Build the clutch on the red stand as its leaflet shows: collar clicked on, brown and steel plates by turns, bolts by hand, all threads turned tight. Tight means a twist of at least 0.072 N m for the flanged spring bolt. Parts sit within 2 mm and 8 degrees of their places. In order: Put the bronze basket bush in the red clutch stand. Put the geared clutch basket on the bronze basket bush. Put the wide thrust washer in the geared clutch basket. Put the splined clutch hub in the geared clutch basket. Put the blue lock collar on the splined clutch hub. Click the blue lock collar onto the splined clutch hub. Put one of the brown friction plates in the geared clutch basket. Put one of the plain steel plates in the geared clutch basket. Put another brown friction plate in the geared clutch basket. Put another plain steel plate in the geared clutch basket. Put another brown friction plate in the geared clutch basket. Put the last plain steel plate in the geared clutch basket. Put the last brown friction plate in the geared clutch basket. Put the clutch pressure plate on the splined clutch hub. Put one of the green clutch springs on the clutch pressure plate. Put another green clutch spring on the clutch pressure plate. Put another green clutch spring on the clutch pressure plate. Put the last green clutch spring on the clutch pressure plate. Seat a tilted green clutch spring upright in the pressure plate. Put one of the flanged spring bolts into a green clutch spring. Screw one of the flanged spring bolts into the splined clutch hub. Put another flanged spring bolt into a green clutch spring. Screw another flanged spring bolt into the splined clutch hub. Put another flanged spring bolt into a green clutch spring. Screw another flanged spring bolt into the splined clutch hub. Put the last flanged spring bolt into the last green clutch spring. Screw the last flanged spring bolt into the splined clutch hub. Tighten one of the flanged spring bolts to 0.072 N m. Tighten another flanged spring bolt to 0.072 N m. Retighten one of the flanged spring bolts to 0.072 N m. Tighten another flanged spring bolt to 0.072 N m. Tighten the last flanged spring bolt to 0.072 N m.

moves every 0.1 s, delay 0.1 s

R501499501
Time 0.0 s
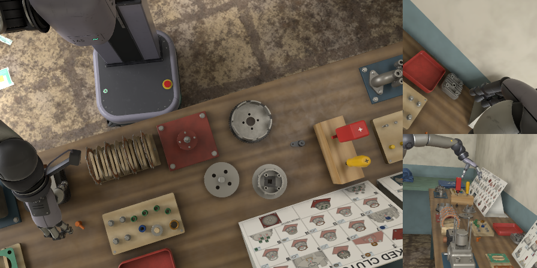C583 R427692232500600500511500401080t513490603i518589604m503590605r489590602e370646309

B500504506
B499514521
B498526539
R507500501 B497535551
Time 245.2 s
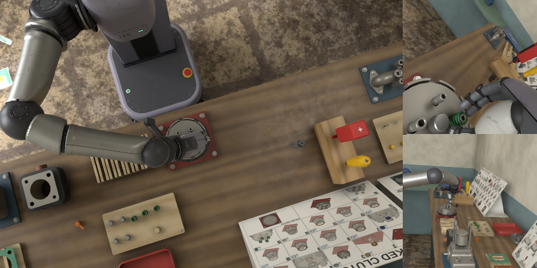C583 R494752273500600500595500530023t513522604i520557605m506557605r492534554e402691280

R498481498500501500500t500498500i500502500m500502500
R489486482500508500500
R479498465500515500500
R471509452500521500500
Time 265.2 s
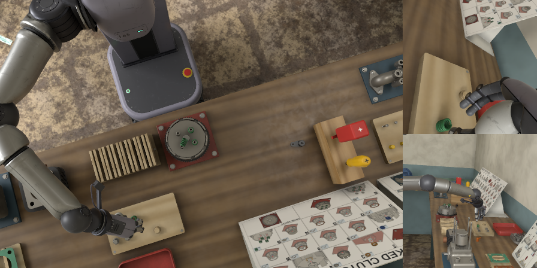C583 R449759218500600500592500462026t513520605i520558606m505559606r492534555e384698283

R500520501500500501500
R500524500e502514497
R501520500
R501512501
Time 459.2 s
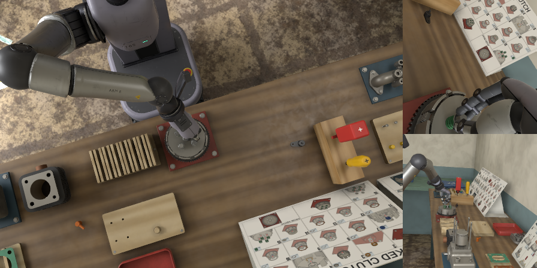C583 R491750283500600500561500421005t512531604i520546605m505550606r492536546e407675304

R499500500500516500500
hold
hold
Rt509521491m499486493
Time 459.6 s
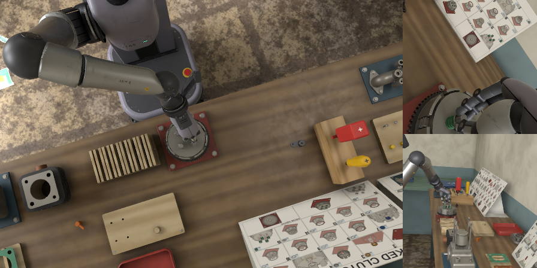C583 R491750282501600500546499411005t511531604i520546605m505550606r492536546e413672309

hold
hold
R500501501501509501500
R500501501501518501500e515497506
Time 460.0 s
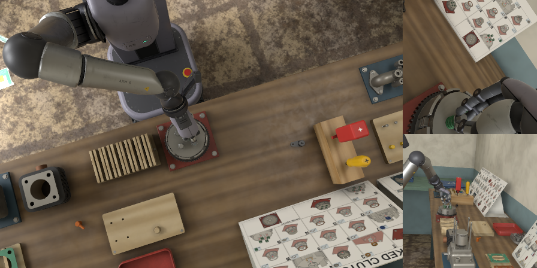C583 R491750282501600500545499411004t511531604i520546605m504550606r492536546e413672309

R500501501501524501500
R499501501500526500500
R499501501500527500500
R499500500500525500500
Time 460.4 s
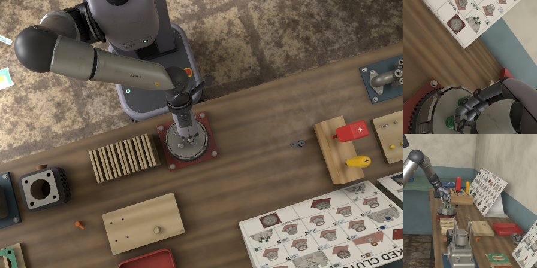C583 R491750283500600500519500402004t511531604i520546605m504550606r492536546e419670312

R499500500501518500500
hold
Rt510521491i497489495m500487494
R499501501
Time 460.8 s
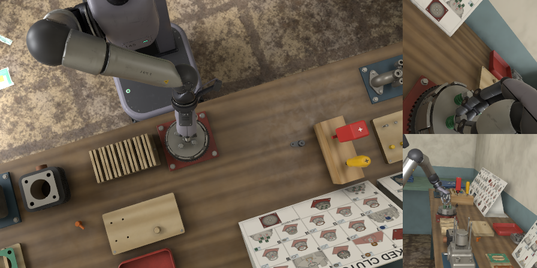C583 R491750282500600500500500400004t511531604i520546605m504550606r492536546e424670315

hold
hold
hold
R499500500500510500500e508502500
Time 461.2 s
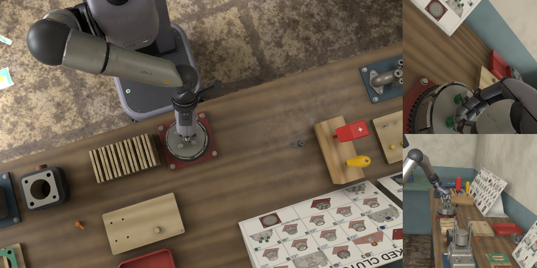C583 R491750283500600500500500400005t512531604i520546605m504550606r492536546e425670315

R500500500500520500500
R500501501501528500500
R500501501501530500500t504520491
R499500502501530500500t494517492i499492496e523507504
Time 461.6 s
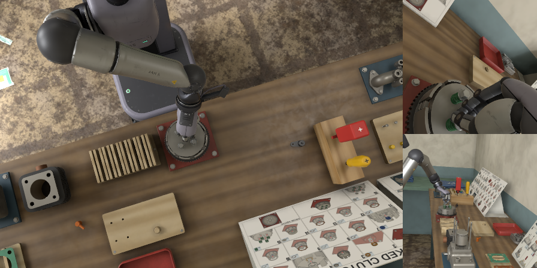C583 R491750282500600500477500403000t522537602i518544604m504547605r492536546e429670316

R499499503500529500500t493513494
R500499504500520500500i499491496
Rm500491495
hold
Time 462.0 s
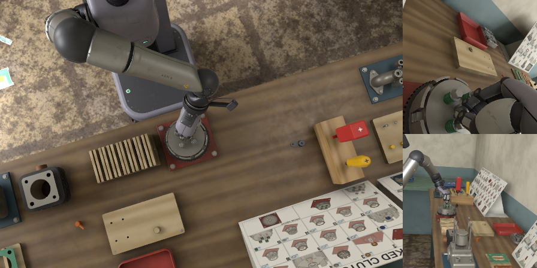C583 R491750282500600500449500414000t521540601i519546605m505547605r492536546e436673318

hold
R501499504501500500500
hold
hold
hold
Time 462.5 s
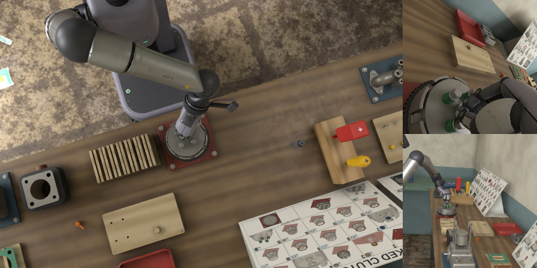C583 R491750282500600500447500415000t521541601i519547605m505547605r492536546e437673318

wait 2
Rt495508496i499490496m499492496r500500501
Rt493499500i500496498m500498498r500499504
Rt492488503i501504500m500505500r500498506
Rt492483503i500507500m500508500r500498508
Rt491481504i500506500m500509501
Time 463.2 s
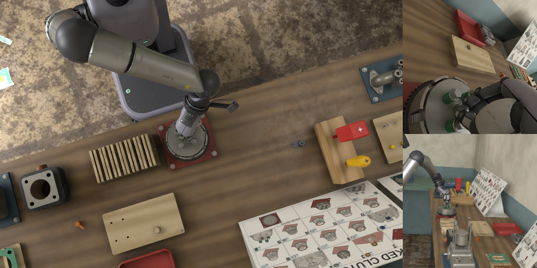C583 R491750282500600500447500415000t520540601i520550605m505548604r492535551e437673318

Rt489478504m500505501
Rt490482502
Rt497495500
R500495500t501503500
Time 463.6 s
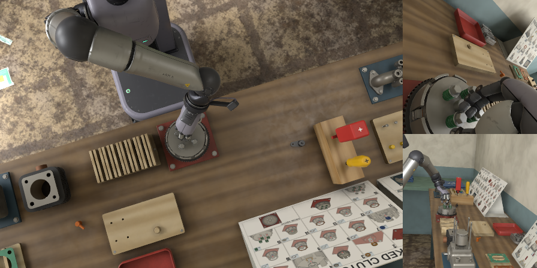C583 R491750283500600500448500415024t510519605i520555605m505555606r492534555e437673318

R500486500t503506500
R501480498500496500500
R502482492500489500500e487496496
R504487487500482500500e485498491
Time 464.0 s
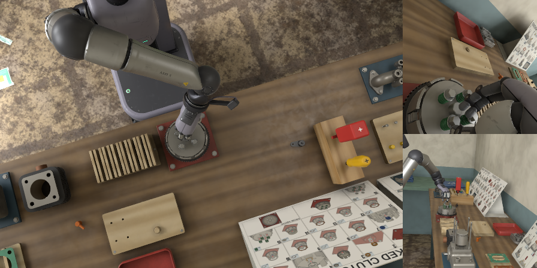C583 R491746282500600500450500414019t512523605i520555605m505555606r492534555e436672319

R505491483500477500500e483499488
R505492482500476500500e482500489
R505492483499476500500e482501488
R504493486499470500500
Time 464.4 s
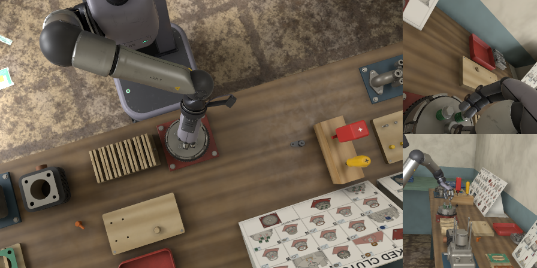C583 R493742276500600501474501403018t512524605i520555605m505555606r492534555e430671315

R503496491500456500500
R501498496500444500500e449507475
R500499500500436500500e442516468
R499499501500434499500
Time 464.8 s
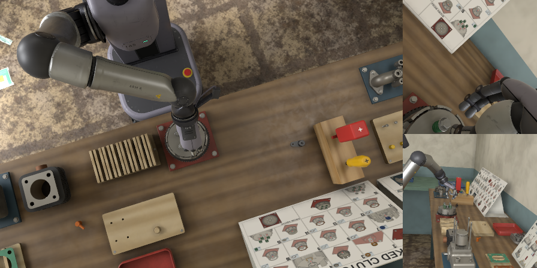C583 R494741273499600501527501404018t512524605i520555605m505555606r492534555e419672309

R500499501500434499500
R500499500500434499500e457549457
R500500499499434499500
R500500498499434500500
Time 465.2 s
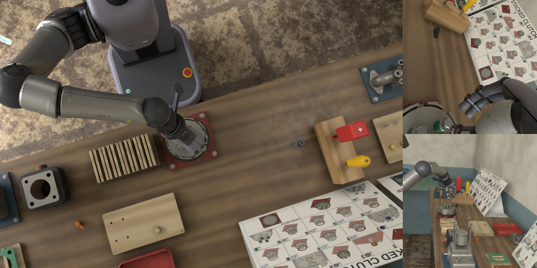C583 R494741274499600501587501451018t512524605i520555605m505555606r492534555e402683296

R500500499500433500500
R501499500500443499500e512546474
R501499501501463498500
R500500501500483499500
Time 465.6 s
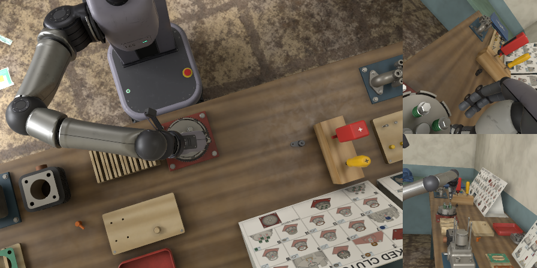C583 R494741273499600500598501521018t512524605i520555605m505555606r492534555e400701284

hold
hold
hold
R501499501500488500500
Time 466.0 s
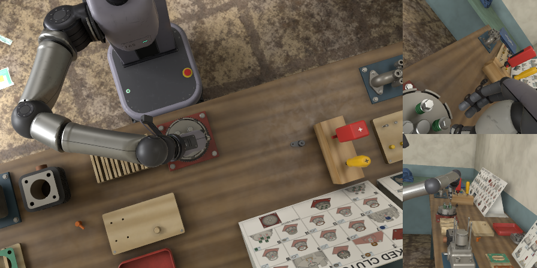C583 R494741273500600500595500530018t512524605i520555605m505555606r492534555e401705282

R501499501500476500500
R501500501500466500500
R501502501500466500500
R501511502500475500500
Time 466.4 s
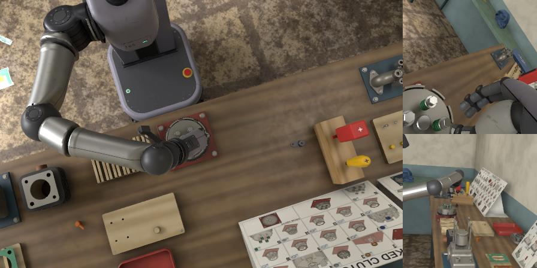C583 R494741273500600500584500555018t512524605i520555605m505555606r492534555e405708281

R501520502
R501524502e502514496
R501521501
R501513501
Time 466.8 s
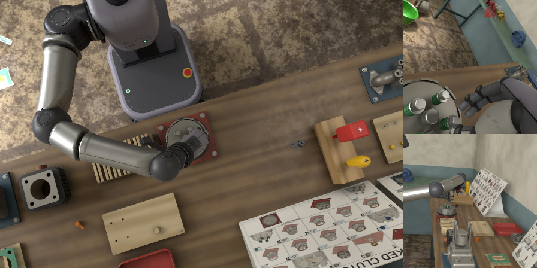C583 R494748273500600500573500568018t512524605i520555605m505555606r492534555e410712279

hold
hold
Rt500504500i500496500m500495500
Rt500505500i500495500m500494500
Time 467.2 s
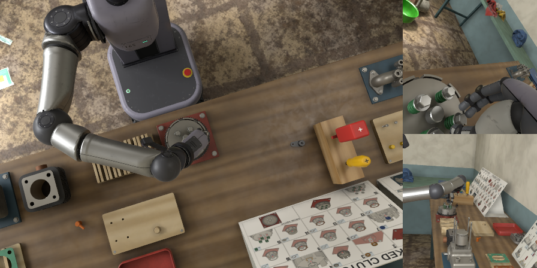C583 R494750274500600500574500568018t512524605i520555605m505555606r492534555e409714279

Rt500505500i500495500m500494500
Rt500505500i500495500m500494500
Rt500500499i500495500m500499500
Ri500495500
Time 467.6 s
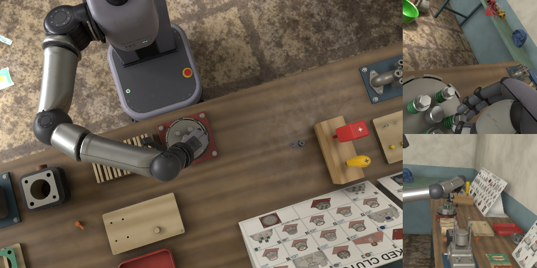C583 R494750274500600500574500568009t512528605i520549606m505549606r492534555e409714279

R500500501t500502499m500498499
Rt501511497i499496498m500494497r500500499
Rt502517495i498494497m500491496r500500497
Rt502517495i498494497
Rm499491496
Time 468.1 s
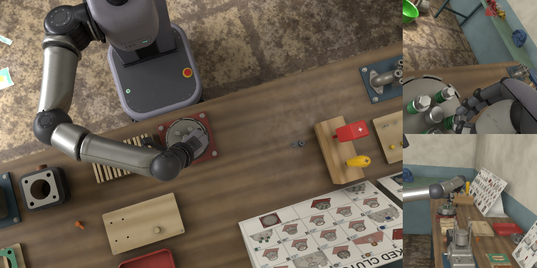C583 R494750274500600500574500568006t513529604i520546605m506549606r492534554e409714279

Rr500500498
Rr500500498
Rr500500498
hold
Rr500500498
hold
R500500501500507500500
R500500501500518500500r500501498
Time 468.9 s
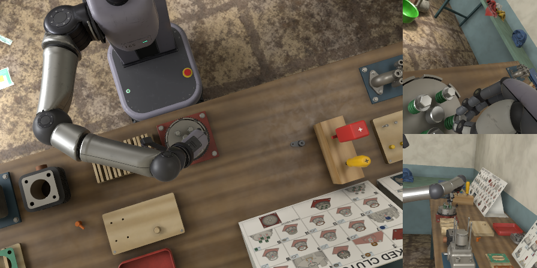C583 R494750274500600500574500568005t512530604i519546605m505549606r492534549e409714279

R500500501500529501500
R500499501500534501500t503517494i499493497m500490495
R500500501500536500500t504519493i499492497m500489495r500501499e479482508
R500500500500536500500t505521492i498492496m499487494
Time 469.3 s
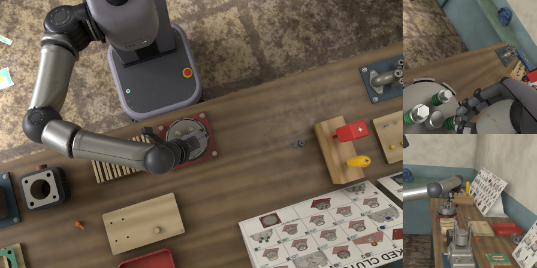C583 R494750274499600500589501545005t510530604i520546605m505550606r492535548e404710280

R500500501500536500500t506522491
R500500501500537500500t508521491e490472514
R500500501500530500500
R500500500500519500500
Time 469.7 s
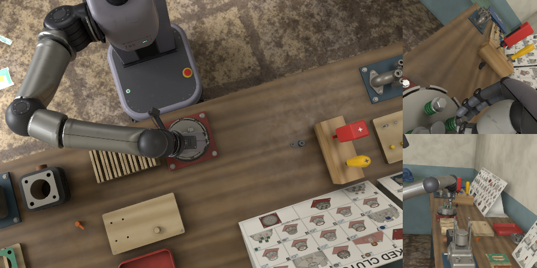C583 R494750274500600500600500504005t508530604i519545604m505550606r492536547e398702284

Rt507521492
hold
hold
hold
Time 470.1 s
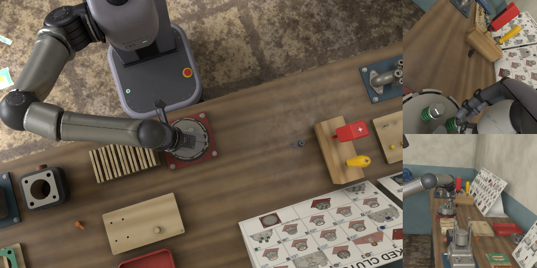C583 R494750274500600500599500487002t506531604i518542603m505551607r492536547e398698286

Rt508518493i500497499m500487494
Rt507508497i501503501m500494496r500499503
Rt507497500i501510502m500501498r500500506
Rt506493501i502512502m500503499r500498508
R501499501500500500500t506492501i501513502m500503499
Ri500510502
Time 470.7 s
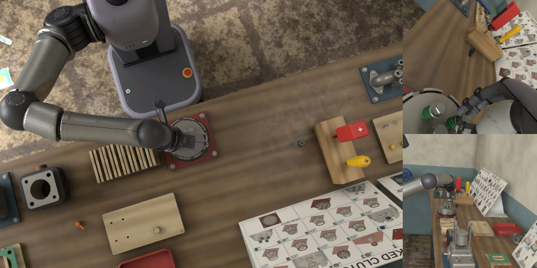C583 R494750274500600500599500487009t511529604i520548604m505553605r492535552e398698286

Rt501497501i500503501
Rt499500500i500499500
R501494501t499501500
R501485501
